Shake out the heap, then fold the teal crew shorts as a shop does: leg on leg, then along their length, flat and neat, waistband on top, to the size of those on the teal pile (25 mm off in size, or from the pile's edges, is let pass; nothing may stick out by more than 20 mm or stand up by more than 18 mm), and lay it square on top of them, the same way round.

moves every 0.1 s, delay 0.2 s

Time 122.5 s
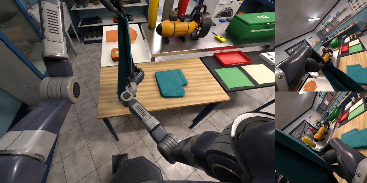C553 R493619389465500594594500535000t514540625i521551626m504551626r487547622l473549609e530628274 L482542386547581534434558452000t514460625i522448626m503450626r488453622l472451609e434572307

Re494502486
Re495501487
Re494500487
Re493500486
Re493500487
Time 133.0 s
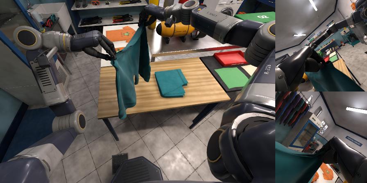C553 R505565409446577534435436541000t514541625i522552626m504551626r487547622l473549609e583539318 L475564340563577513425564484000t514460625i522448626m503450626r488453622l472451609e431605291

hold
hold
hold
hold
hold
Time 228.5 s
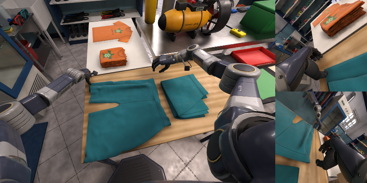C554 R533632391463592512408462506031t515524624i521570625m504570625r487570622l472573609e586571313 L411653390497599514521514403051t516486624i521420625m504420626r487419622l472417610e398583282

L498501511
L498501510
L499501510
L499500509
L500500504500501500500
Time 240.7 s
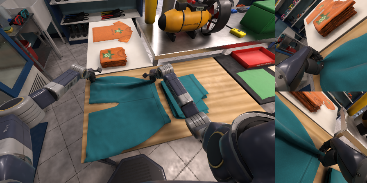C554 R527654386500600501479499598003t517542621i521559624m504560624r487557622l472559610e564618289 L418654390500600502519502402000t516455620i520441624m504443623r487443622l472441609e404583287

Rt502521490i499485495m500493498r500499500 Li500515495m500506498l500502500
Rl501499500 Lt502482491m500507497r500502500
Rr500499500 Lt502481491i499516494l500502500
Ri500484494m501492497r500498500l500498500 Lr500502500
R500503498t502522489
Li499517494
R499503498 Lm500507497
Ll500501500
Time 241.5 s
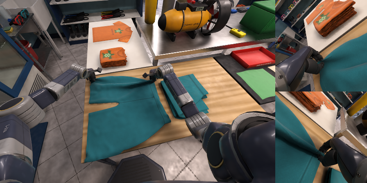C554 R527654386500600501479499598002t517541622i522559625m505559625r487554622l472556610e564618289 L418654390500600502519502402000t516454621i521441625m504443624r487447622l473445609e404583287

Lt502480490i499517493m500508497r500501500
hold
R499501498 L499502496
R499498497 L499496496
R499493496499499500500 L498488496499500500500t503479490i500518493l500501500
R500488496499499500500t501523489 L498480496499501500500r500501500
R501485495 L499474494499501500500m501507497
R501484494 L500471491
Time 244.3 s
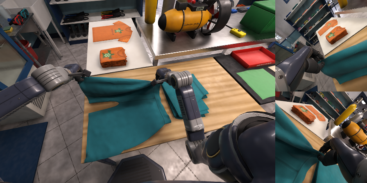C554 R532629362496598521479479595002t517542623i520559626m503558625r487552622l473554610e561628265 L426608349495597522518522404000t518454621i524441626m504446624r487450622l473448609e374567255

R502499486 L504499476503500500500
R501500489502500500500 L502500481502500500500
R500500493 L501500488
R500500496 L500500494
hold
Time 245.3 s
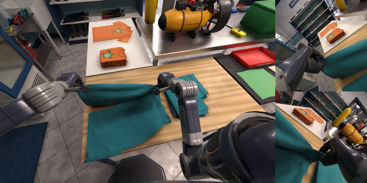C554 R533628355494596527479473594002t517542623i520559626m503558625r487552622l473554610e553631253 L429606335494596527518528406000t518454621i524441626m504446624r487450622l473448609e371570246

Le502497511
L498501498
hold
hold
hold
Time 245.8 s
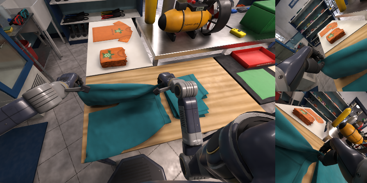C554 R533628355494596527479473594002t517542623i520559626m503558625r487552622l473554610e553631253 L429607335494596527518528406000t518454621i524441626m504446624r487450622l473448609e371569246

R499500499
R498500500 L498501500 B499500500
R498501502 L498501502 B497500500
R498500503 L498500503 B495500500
R498500504 L498500505 B493500500
R499500507 L498500508 B492500500
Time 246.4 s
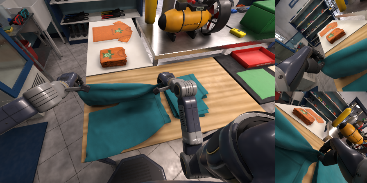C554 R533628356494596527479473594002t517542623i520559626m503558625r487552622l473554610e554631255 L429607336495596527518528406000t518454621i524441626m504446624r487450622l473448609e372569247

R499501511 L499500510 B490500500
R499502513 L498500513 B489500500
R499501513 L499500514 B487500501
R498500513e512496514 L498500513 B485500501
R497499512 L497499512 B484500501
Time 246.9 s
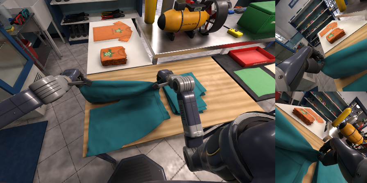C553 R534629363495596526479473594002t517542623i520559626m503558625r487552622l473554610e560630263 L429607343495596527518528406000t518454621i524441626m504446624r487450622l473448609e375569255

R498499512 L497498512e502496508 B484500501
R497499513 L497499513e502497508 B484500501
R497499515 L497500515e503498509 B484500500
R495501517 L495501517e503498509 B482500502
R492501517 L491502517e503499508 B480500503
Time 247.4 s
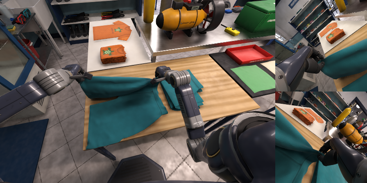C553 R531629372494596527479473594002t517542623i520559626m503558625r487552622l473554610e563628273 L427607352494596527518528406000t518454621i524441626m504446624r487450622l473448609e375569260

R489501517 L487504517e504499510 B480499502
R488501517 L486506517e505497513 B481498502
R492502518 L492505518 B485499500
R497503519 L497503519 B488501498
R498503518 L497502519 B489501498
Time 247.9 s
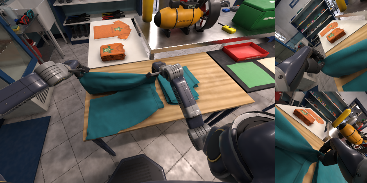C553 R526628383495596527479472594002t517542623i520559626m503558625r487552622l473554610e563624286 L421607362494596527518528406000t518454621i524441626m504446624r487450622l473448609e373568266

R497502514 L497501515 B489500498
R496500510 L497500510 B489500499
R497500510 L497500509 B490501500
R496501510 L496501510 B490501500
R496502510 L496503510 B491500500
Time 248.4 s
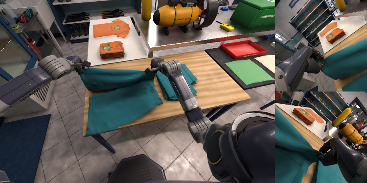C553 R525628388494596527479473594002t517542623i520559626m503558625r487552622l473554610e564620290 L421607368494596527518528406000t518454621i524441626m504446624r487450622l473448609e376568269

R498502508 L497502508 B493500500
R499501506 L498501506 B495500500
R498501505 L498502505 B496500500
L497502504e502493505
R498501502 Le501494503
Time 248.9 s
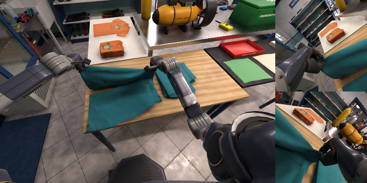C553 R524628393494596527479473594002t517542623i520559626m503558625r487552622l473554610e564619294 L420607373494596527518528406000t518454621i524441626m504446624r487450622l473448609e377568272

hold
hold
hold
hold
hold
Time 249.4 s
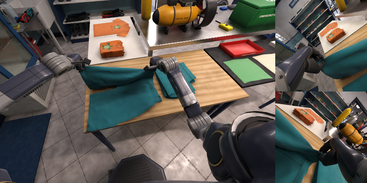C553 R524629393494596527479473594002t517542623i520559626m503558625r487552622l473554610e564618293 L420607373494596527518528406000t518454621i524441626m504446624r487450622l473448609e377568272

hold
hold
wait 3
R499501498501500500500 L500502496501500500500
R500501495 L501502490
R501502492502500500500 L503502484502500500500
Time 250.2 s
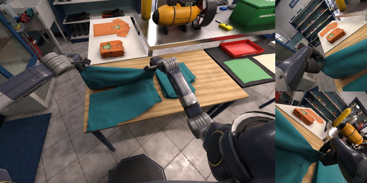C553 R524629393494596527479473594002t517542623i520559626m503558625r487552622l473554610e564618293 L420607373494596527518528406000t518454621i524441626m504446624r487450622l473448609e377568272

R502503489503500501500 L504503479503500500500
R502503488504500501500 L504505476503500500500e494505486
R503503488504501501500 L504505476503500501500
R503504487503501501500 L504506476504501501500
R502505487503500501500r500499500 L505507476504501500500
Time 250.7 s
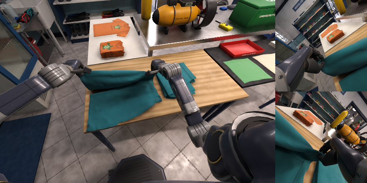C553 R526629388493595532479467592002t517542623i520559626m503558625r487552622l473554610e563623286 L422608364494595532518533407000t518454621i524441626m504446624r487450622l473448609e374571264

R502506488504500500500 L504507476503500500500e499510487
R502506488503500500500 L504508477503500501500e499508488
R502506488503500501500 L503510477503500501500
R502507489503500501500 L503513477503500500500
R501508489503500500500 L503515478503500500500
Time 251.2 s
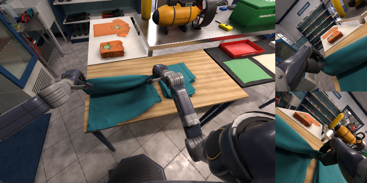C553 R528631381492592538480461590002t517542623i520559626m503558625r487551622l473554610e560628274 L425610350493592539516540410000t518454621i524441626m504446624r487450622l473448609e372577254

R501509489504500500500 L503516478503500500500e504516484
R501510489504500501500 L503517479503500501500
R501510490503500501500 L502517480503500501500
R500510491503500501500 L502518481503500500500
R500511491503500501500 L502519482503500500500
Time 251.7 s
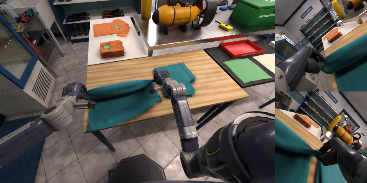C553 R529635374490589545481453586002t517542622i520559626m503558625r487551622l473554610e552631260 L428618336491589546516546413000t518453621i524441626m504446624r487450622l473448609e373586241

R500511492503501501500 L502520484503500501500
R500510494503501500500 L502519486503500501500e507512484
R500509496502500500500 L501516489502500500500
R499508497501500500500i500481492 L500512493502500500500
L500508497
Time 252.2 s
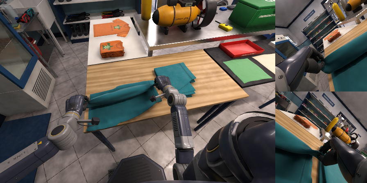C553 R530640369489585551482448583002t517542622i520559626m503558625r487551622l473554610e543631250 L430628327490585551516552416000t518453621i524441626m504446624r487450622l473448609e376594229

L499504499
R498500502500500500500
hold
R498501502
R498501502
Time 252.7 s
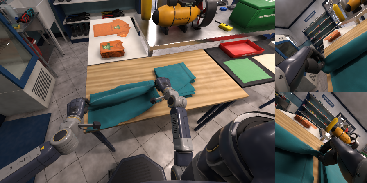C553 R530641368489585552482447583002t517542622i519559626m503558625r487551622l473554610e540631247 L430630326490585553516553417000t518453621i524441626m504446624r487450622l473448609e378595226

hold
R498501503 L498502502
R497501505 L498502503
hold
R497501503
L498502501
hold
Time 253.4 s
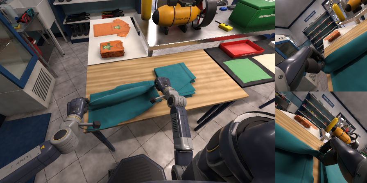C553 R530642369489585552482447583002t517542622i519559626m503558625r487551622l473554610e541631248 L430630326490585552516553417000t518453621i524441626m504446624r487450622l473448609e378595226

hold
R498502501501500500500 L499505499
R499504500502500500500 L500509496501500500500
R499505499502500501500 L500512493502500500500
R499506498503500501500 L500514492503500500500
R499508497503500501500 L500516492504501501500
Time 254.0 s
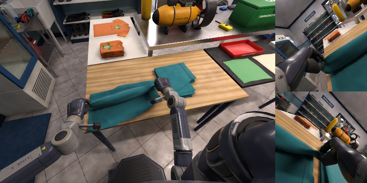C553 R530642368489584553482446582002t517542622i519559626m503558625r487551622l473554610e540631247 L430631325490584553515554417000t518453621i524441626m504446624r487450622l473448609e378596225

R499508497503501501500 L500518492503501501500
R499508498503501501500 L500519493503500500500
R499508498503500500500 L500516495502500500500e503504499
R499505500502500500500 L500509497e500501503
Le500501502
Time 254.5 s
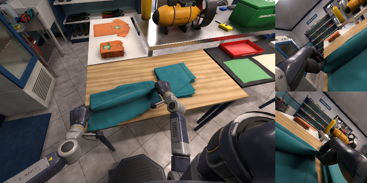C553 R531646366487580558483441579002t517542622i519559626m503558625r487551622l473554610e535630242 L431639321490581558514559421000t518453621i524441626m504446624r487450622l473448609e381598219

L498502501500500500500
hold
hold
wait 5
R498502501 L498504500498501500500
R498503501 L498507499496502500500
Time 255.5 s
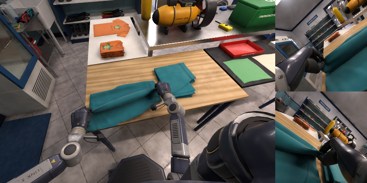C553 R531647366487579559483439578002t517542622i519559626m503558625r487551622l473554610e534629241 L431641320489580559514560421000t518453621i524441626m504446624r487450622l473448609e381598219

R498504501 L498510499495502499500
R499505501 L498512499493503499500
R499506500 L497513499492504499500
R498506500 L497513498492504499500
R498505500 L497513498492504499500
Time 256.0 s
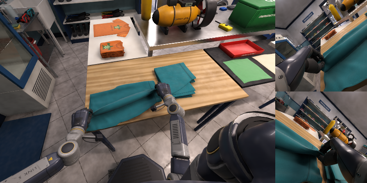C553 R531648365487579559483439578002t517542622i519559626m503558625r487551622l473554610e534629241 L431645319492584553512554416000t518453621i524441626m504447624r487450622l473448609e379595221

R499505500 L498513499492504499500
R499504501499501499500 L498510499494503499500
R498503501 L498507499496502499500
R498502501500500500500 L498505500
R498501502 L498504501499500500500
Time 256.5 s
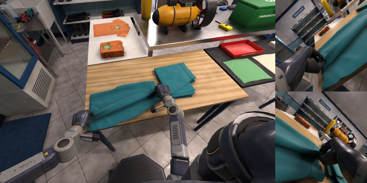C553 R531651364488580559483440578002t517542622i519559626m503558625r487551622l473554610e534629239 L431651317497591541506541409000t518453621i524441626m504447624r487450622l473448609e375590225

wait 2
Lt501480490i496519493
R499500502t501517493i501486495m501494498r500503500l499502500 Lt500487494i496514495m500503498r500497500l500498500
Rt499502499i502495498m501499499r500508500l500505500 L498502501499500500500t498503500i497504498m500496500r500493500l500494500
Rt499492502i502501500m501502500r500510500l500508500 Lt497511503i498500499m500494501r500491500l500493500
R498499502t498485502i501507500m501508500r500512500l501508500 L498501501t497520503i499493499m500487501r500486500l500491500
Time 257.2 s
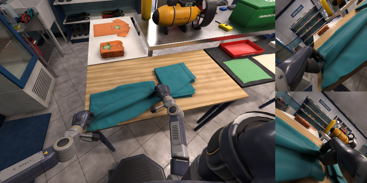C553 R531651364487580559483439578002t517542622i519559626m503559625r487552622l473554610e534629239 L431652317498592539506539408000t518454621i523441626m504447624r487449622l473447609e375589226

Rt498485501i500508499m501508499l501506500 Lt497521503i499491500m500488501r500490500l499490500
Rt499489500i500506499l500507500 Lt499513501i499493500m500493500l500493500
Rt500497500i500502500m500501500 Lt500503500i500498500m500499500l500494500
Rt500501500 Lt501498500
Rt501504500i500501500m500501500r500498500l500499500
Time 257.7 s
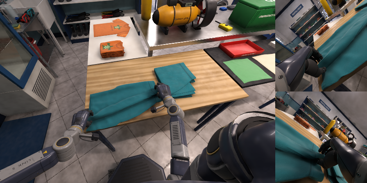C553 R531651364488579559483439578025t515526624i521566625m504567625r487566622l473565610e534629239 L430651317497592539506539408027t514475625i521433625m504433625r487434622l472434609e374589226

Rt501508499i500498500m500500499r500496500l500496500 Lt500498500i500501500
Rt501509498i500497499m500499499
hold
R499501500499500499500t500503499i500499499 L500502500498501500500
R499502498497499499500t500500501i500501500 L500503499496502500500i500499500m500499500r500499500
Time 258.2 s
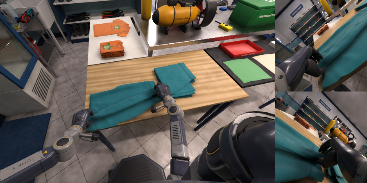C553 R531651364487580559483439578019t516532624i521565625m504567624r487563622l473565610e534629239 L430651317497592539506539408023t515473625i521434625m504434625r487434622l473432609e374589226

R500502495496498499500t500498501m500500501r500501500l500501500 L500503497495504500500
R500502492495497499500t499495501i500502501m500501501r500503500l500503500e491498496 L500503495493505500500t500501500r500499500l500499500
R501502489494496499500t499493501i500502501r500505500l500505500 L500502493491506500500
R502502487494496498500 L501502492490506500500i500499500m500499500r500499500
R502501487494495498500t500496500i500501500m500501500r500503500l500503500 L502503490490506500500t500501500
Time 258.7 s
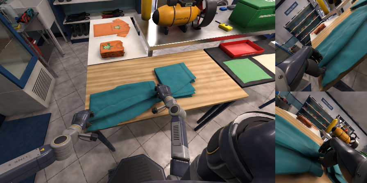C553 R532651362487582556481443580017t516534624i521565625m504566625r487562622l473564610e532629239 L431652316499594533502533406024t515472625i521434625m504434625r487433622l473431609e372584230

R502501486494495498500t500498500 L503502488491506500500
R502500484494495498500 L503502484494504500500
R503500482494495498500 L504501478
R503499482494495498500 L504500477e500503484
R502498484494495498500t500498500i500501500m500501500r500501500l500501500 L503499480t500501500r500499500l500499500e502503488
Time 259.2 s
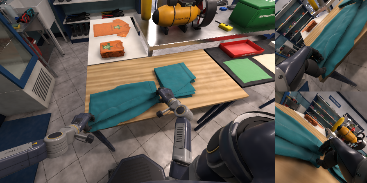C553 R534652352485588544471453584025t515527624i521567625m504567625r487568622l473570610e529627236 L433652308501599516491516402026t515474625i521432625m504432625r487432622l473431609e368571237

R502497489495495498500 L501498488e500501490
R501495494496495498500t500497500i500501500m500502500r500502500l500502500 L499496495t500501500i500499500m500499500r500499500l500498500
R499490497496495498500i500501500m500501500r500501500 L497491499499500500500r500499500
R499485497495496498500i500501500m500501500r500501500 L496485501t500501500m500498500
R499482498496496498500i500501500r500501500 L497481500i500499500r500499500l500499500
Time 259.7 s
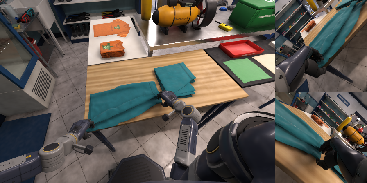C553 R536650344485593535462462584028t515525624i521568625m504568625r487569622l473571610e529627237 L435650299501599516491516402027t515474625i521432625m504432625r487431622l473430609e368571230

R499480499496496498500t500499500i500501500m500501500l500501500 L497480500t500501500i500499500r500499500
R498481500497497499500 L496482501t500501500i500499500
R498485501498498499500 L496485501i500499500
R498491502498498499500 L497492501
L498498501
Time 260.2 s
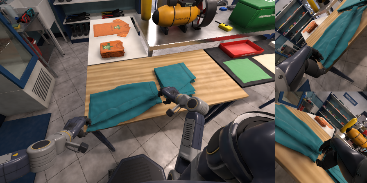C553 R536640342486595527455469584031t515524624i521569625m504570625r487570622l473572610e535630243 L434640298501599515491515402030t514475624i521431625m504430625r487430622l473428609e367560230

hold
hold
R491501505498501499500t500498500i500502500m500502500r500502500l500502500 L502502509498497499500t501502500i500499500m500499500r500499500l500498500
R481501509495502498500t500496500i500505500m500505500r500505500l500505500 L506502519496494499500t501504500i500496500m500496500r500496500l500496500e500510541
R473501514492502496500t500493500i500507500m500507500r500507500l500507500 L510502527494492499500t500507500i500493500m500493500r500493500l500493500e504511556
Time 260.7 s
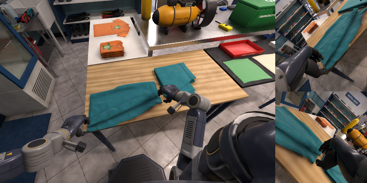C553 R536637342486596525453471583031t515524624i521570625m504570625r487570622l473572610e538631245 L433637298501599515491515402030t514476624i521430625m504430625r487430622l473428609e367557230

R468501517490501495500t501496500i500504500m500504500r500504500l500504500 L512502532492490499500t500503500i500497500m500496500r500497500l500497500e509510562
R466501517489501494500t501491500i500508500m500508500r500508500l500507500 L513502533491488499500t500509500i500491500m500491500r500491500l500491500e514510562
R466501516488502494500t500496500i500503500m500503500r500503500l500503500 L513502532490487499500t500503500i500497500m500497500r500497500l500497500e519510558
R469501515488503494500t500489500i500511500m500510500r500511500l500510499 L512502529490487498500t500511500i500490500m500490500r500489500l500490500e520509549
R473501513488503494500t500497500i500503500m500502500r500503500l500503499e514488546 L510502525490487498500t500503500i500498500m500498500r500498500l500498500e521506542
